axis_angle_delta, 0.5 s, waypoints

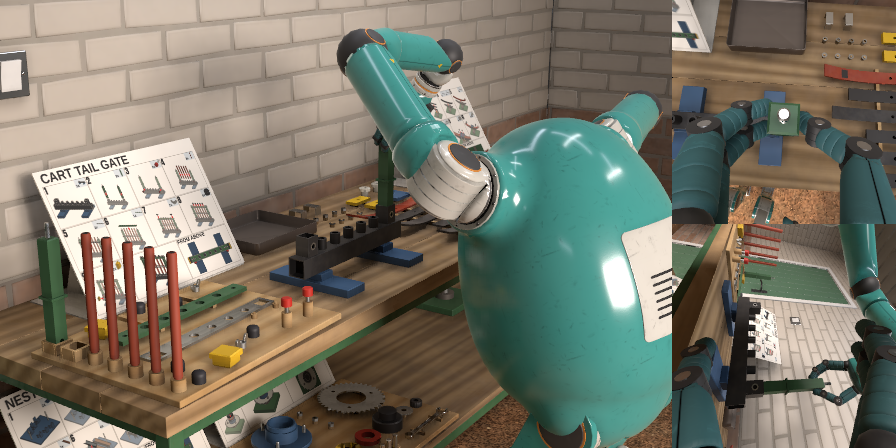R 287 -174 961, 23 95 21, -24 -15 96, 126, tips 0 -75 146, 12 74 147, -12 74 147. L 510 -95 1108, 56 14 -82, 21 -98 -2, 18, tips 0 18 145, 12 -18 146, -12 -18 146. Base. Camera -935 1416 1523, 70 -66 -28, -69 -73 -1

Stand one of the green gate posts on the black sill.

right position: 0.0 0.0 0.1; thumb: 0.0 0.0 0.0; index: 0.0 0.0 0.0; middle: 0.0 0.0 0.0
left position: 0.0 0.0 0.0; rotation: -0.37 0.92 0.13 0.5; gripper: 2.1; thumb: 0.0 0.3 0.0; index: 0.0 -0.2 0.0; middle: 0.0 -0.2 0.0
base: 0.0 0.0 0.0
